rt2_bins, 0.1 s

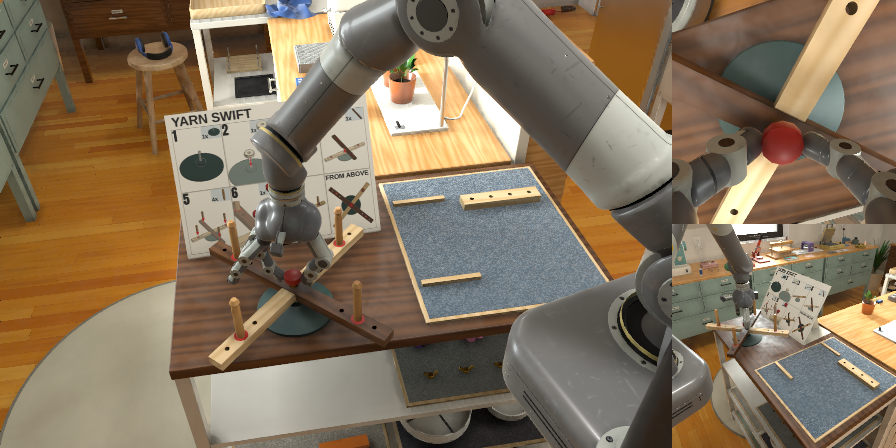R 559 324 94, 1 3 -100, 54 84 3, 27, tips 0 -28 175, 30 103 173, 0 23 177, -30 99 175. Base. Camera -243 525 885, 73 -26 -64, -37 -93 -4

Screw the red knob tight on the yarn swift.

0 128 128 128 128 128 87 234 128 128 128 128 127 128 128 128 128 128 126 129 128 128 128
